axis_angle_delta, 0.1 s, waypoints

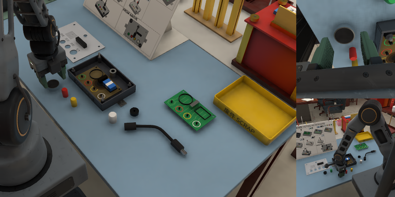R 278 244 44, 0 0 -100, 100 1 0, 51. Base. Camera 10 -482 787, 45 48 -75, 76 -65 4

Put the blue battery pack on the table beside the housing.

position: 1.6 -1.4 2.7; rotation: -0.28 -0.95 0.16 0.2; gripper: 3.7
base: 0.0 0.0 0.0
